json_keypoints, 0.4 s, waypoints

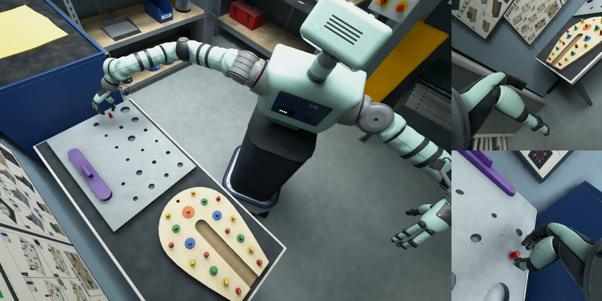R 299 -758 63, 0 1 -100, 79 -62 -1, 28, tips 13 19 104, 18 59 105, 4 59 105. L 459 305 323, 0 0 -100, -91 42 0, 81, tips 13 10 103, 18 -89 104, 3 -90 105. Base. Camera 743 -134 794, -54 -8 -84, -34 93 13
{"right": {"points": [299.7, -758.9, 182.5, 280.4, -743.5, 62.6, 318.3, -773.0, 62.4], "thumb": [13.1, 18.8, 104.0], "index": [17.7, 59.5, 105.1], "middle": [3.8, 59.4, 105.3]}, "left": {"points": [459.1, 304.9, 442.7, 413.2, 326.1, 322.8, 504.4, 283.7, 322.6], "thumb": [12.7, 10.3, 103.3], "index": [17.8, -89.0, 104.3], "middle": [3.4, -89.5, 105.2]}, "base": [0.0, 0.0, 0.000]}

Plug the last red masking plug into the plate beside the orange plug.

{"right": {"points": [301.4, -757.4, 161.0, 282.2, -742.0, 41.2, 320.2, -771.7, 40.9], "thumb": [13.2, 18.6, 104.0]}, "left": {"points": [459.3, 304.7, 442.7, 413.4, 325.8, 322.8, 504.6, 283.4, 322.6]}}
